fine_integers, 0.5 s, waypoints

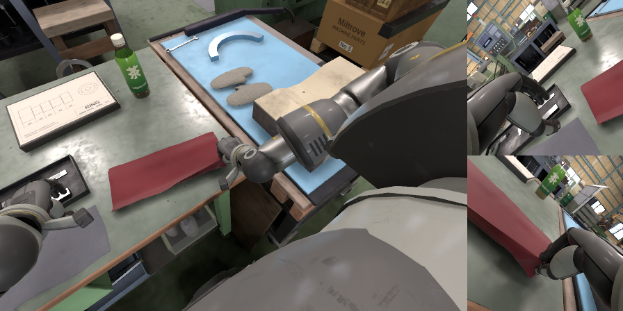R 481 -218 765, 24 -2 -97, 97 -8 24, 0, tips 13 32 105, 18 42 106, 4 43 106, -10 38 102, -24 39 92. L 512 138 893, 25 0 -97, -97 2 -25, 37, tips 13 -15 104, 17 -64 105, 3 -64 105, -11 -64 102, -23 -66 92. Camera 190 -41 1307, 44 -32 -84, -59 -81 0
48137,-21802,76468,21767,19986,2406,0,1301,3177,10550,1824,4228,10551,354,4273,10647,-1048,3828,10250,-2350,3948,9176,51208,13753,89328,-20684,21109,-2639,3653,1269,-1474,10419,1719,-6378,10501,308,-6397,10494,-1062,-6390,10211,-2328,-6566,9188

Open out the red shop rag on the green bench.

48162,-21792,76473,21768,19990,2404,11,1454,5396,9574,1585,2883,9939,403,3489,10237,-1046,3904,10246,-2348,4014,9173,50662,8450,78127,-17559,20924,-5854,3632,1264,-1483,10419,1700,-6341,10534,305,-6401,10490,-1048,-6433,10166,-2305,-6581,9216
